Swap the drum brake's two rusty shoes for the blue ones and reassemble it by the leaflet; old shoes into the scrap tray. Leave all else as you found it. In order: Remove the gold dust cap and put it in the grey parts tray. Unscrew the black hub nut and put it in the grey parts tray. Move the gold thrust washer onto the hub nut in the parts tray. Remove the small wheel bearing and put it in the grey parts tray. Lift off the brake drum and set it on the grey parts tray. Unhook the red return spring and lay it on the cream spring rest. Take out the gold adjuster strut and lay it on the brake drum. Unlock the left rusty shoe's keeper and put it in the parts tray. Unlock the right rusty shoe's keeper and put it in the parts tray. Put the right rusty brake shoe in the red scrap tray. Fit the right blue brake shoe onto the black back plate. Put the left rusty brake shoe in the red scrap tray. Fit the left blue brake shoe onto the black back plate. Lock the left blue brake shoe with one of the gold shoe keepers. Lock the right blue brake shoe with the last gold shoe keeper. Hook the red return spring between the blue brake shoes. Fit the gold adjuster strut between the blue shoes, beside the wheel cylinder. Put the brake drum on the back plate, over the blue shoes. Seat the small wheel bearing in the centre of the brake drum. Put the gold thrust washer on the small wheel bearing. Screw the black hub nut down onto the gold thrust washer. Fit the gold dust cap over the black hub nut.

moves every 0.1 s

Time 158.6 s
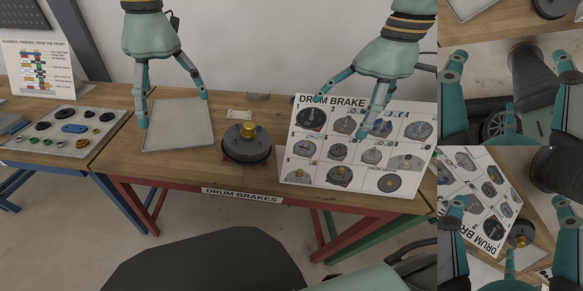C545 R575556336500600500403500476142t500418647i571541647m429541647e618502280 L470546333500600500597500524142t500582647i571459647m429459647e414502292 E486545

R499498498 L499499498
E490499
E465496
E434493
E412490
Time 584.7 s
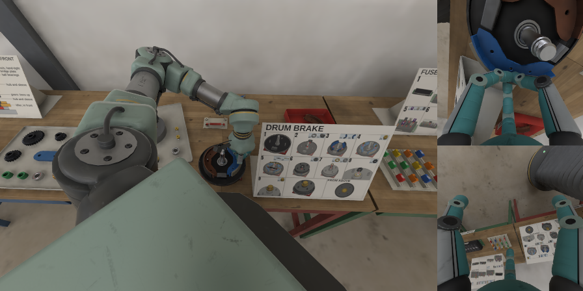C554 R628553213500600500433500575142t500418647i571541647m429541647e598499149 L519642341506600503419503559001t500507644i507502640m494491645e452565365 E548554

L499501499
L499501499
L499501499
L499501499
hold
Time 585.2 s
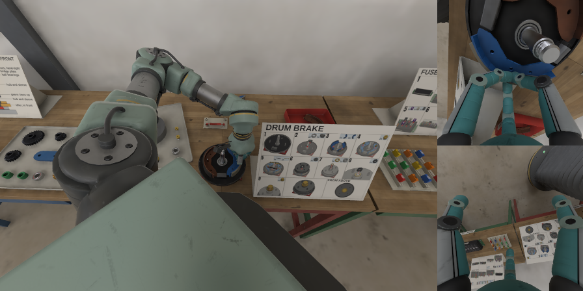C554 R628553213500600500433500575142t500418647i571541647m429541647e598499149 L519643341506600504419503559001t500507644i507502640m494491645e452565365 E548554

hold
L499498499
hold
hold
hold
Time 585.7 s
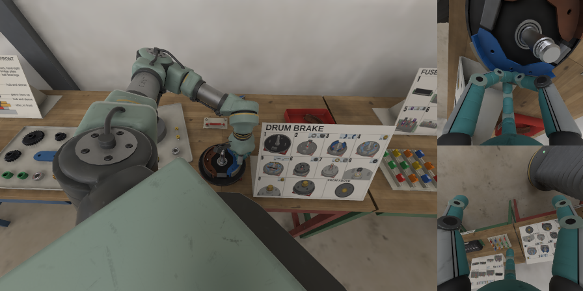C554 R628553213500600500433500575142t500418647i571541647m429541647e598499149 L519643341506600503419503559001t500507644i507502640m494491645e452565364 E548554

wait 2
L498499500
L498500499
L499501499
L499502499
L499503499
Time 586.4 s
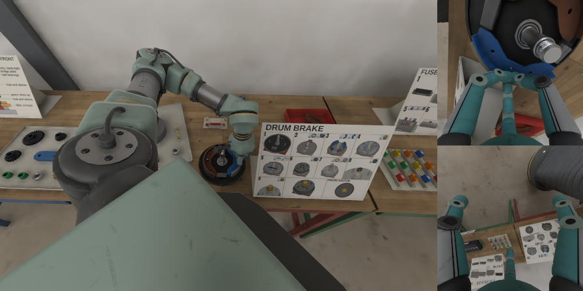C554 R628553213500600500433500575142t500418647i571541647m429541647e598499149 L519643341506600504419503559001t500507644i507502640m494491645e452566365 E548554

L498503499
L498502499
L498502499
L498502499
L498502499
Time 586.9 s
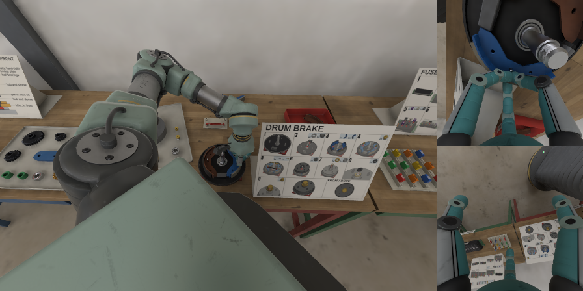C554 R628553213500600500433500575142t500418647i571541647m429541647e598499149 L519645341506600504419503559001t500507644i507502640m494491645e452567364 E548554

L498502499
L498502500
L498502500
L498502500
L498503500
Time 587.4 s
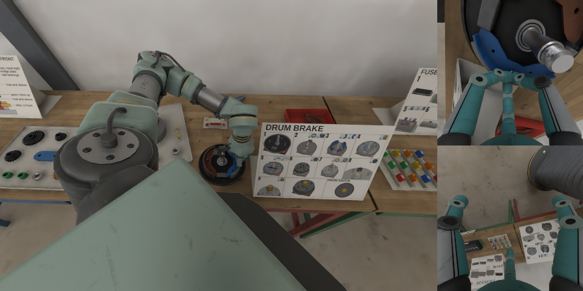C554 R628553213500600500433500575142t500418647i571541647m429541647e598499149 L519646341506600503419503559001t500507644i507502640m494491645e452567364 E548554

L498504500
hold
L497503501m525530470
hold
hold
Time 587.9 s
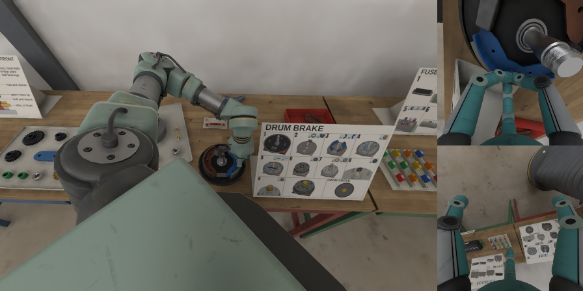C554 R628553213500600500433500575142t500418647i571541647m429541647e598499149 L519648341506600503419503559000t500506643i506502639m493490645e452568364 E548554

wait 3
L497500500
hold
L497501499
hold
L497502499
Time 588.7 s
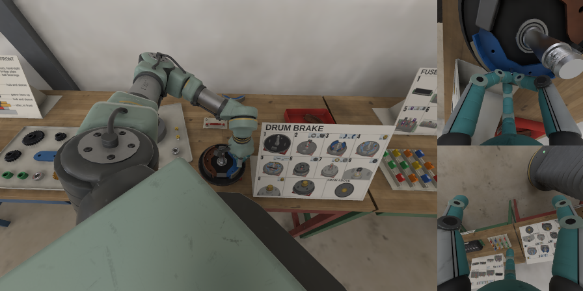C554 R628553213500600500433500575142t500418647i571541647m429541647e598499149 L519648341506600503419503559000t500506643i506502639m493491645e452568364 E548554

hold
hold
L496502499501508501500t500486491i486505490m519520483
L495502498501515501500t500497499i497501499m503504498
L495501498501520501500t500501500i501500500m499500500
L495501498501521501500t500502500i502499500m499499500
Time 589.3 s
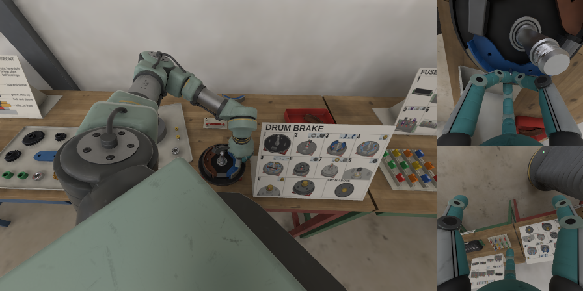C554 R628553213500600500433500575142t500418647i571541647m429541647e598499149 L518648341506600504430502571003t500508644i506501640m490489646e453568364 E548554

L496500499501521501500t500503499i504499500m499499499
L496499499501520501500t500508500i508496502m496498499
L496499499501514501500t500511502i515492506m492499500
Lt500510503i519489508m491499501
Lt500507502i520488507m494501501
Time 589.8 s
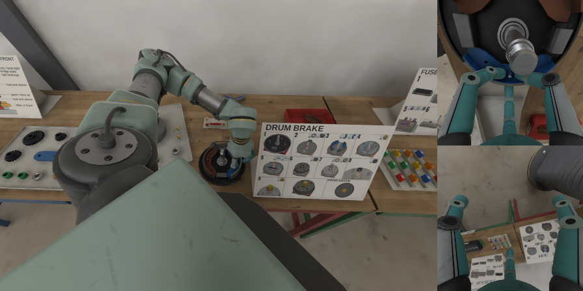C554 R628553213500600500433500575142t500418647i571541647m429541647e598499149 L518648341506600504447500585025t500519645i518491645m482487646e453566365 E548554

Lt500506502i507494503
Li505496503
Lt500501501i503496503
Lt500499500i501498501m501501500
Lt500493498i493503498m508505497
L500499500t500488495i486507494m515509493
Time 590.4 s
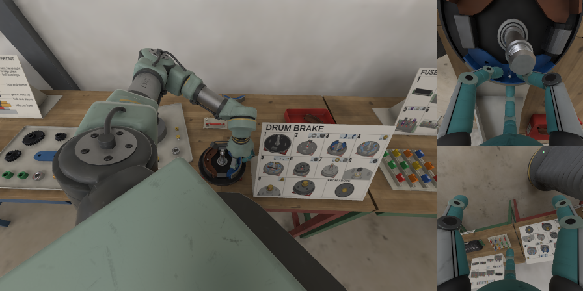C554 R628553213500600500433500575142t500418647i571541647m429541647e599499149 L518648341505600504447500585023t500519645i518490645m484491645e453566365 E548554

L500497501i488506495m512507494
L499494500t500507502i505497503m494497502
L499499499i510494505m491495503
L499500499i511493505m491495503
Lt500503501i504497501m496498501
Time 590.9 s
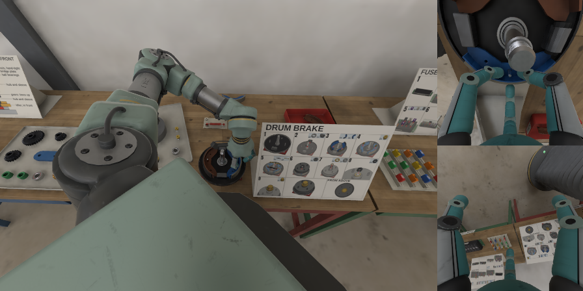C554 R628553213500600500433500575142t500418647i571541647m429541647e598499149 L518647341505600504447500585030t500523646i519489646m479488647e453566365 E548554

Li501499501m501500500
Li501499501
Lt500502500i503498501m499500500
L499497500t500503500i504497501m498499500
L499493500i505497501
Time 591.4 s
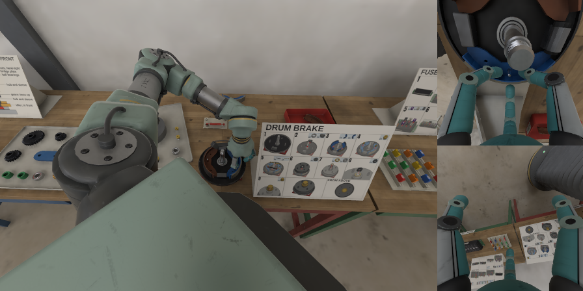C554 R628553213500600500433500575142t500418647i571541647m429541647e598499149 L518647341505600504447500585034t500525647i522488647m478488647e453566365 E548554

L498486500t500501500i505497501
L498480499i501499500
L497477499i499501500
L498477499
L498477500
